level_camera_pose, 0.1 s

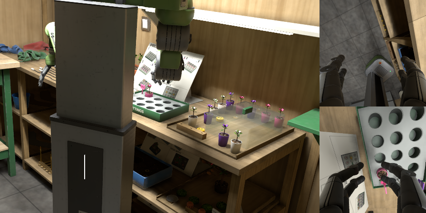R 50 505 1841, 0 100 1, -74 1 -67, 40, tips 19 -28 147, 18 28 147, -18 28 146, -18 -28 147. L -479 525 1730, 0 100 0, 94 0 35, 126, tips 18 74 147, 18 -74 147, -18 -74 147, -18 74 147. Base. Camera 1473, 3 33 94, 100 -8 0
R513626710500600501426501433040t500500500i500500500m500500500r500500500 L380631682500600500594500535126t500500500i500500500m500500500r500500500 B500500500

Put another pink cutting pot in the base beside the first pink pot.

R520626708500600502417501445040i500501500r500499501
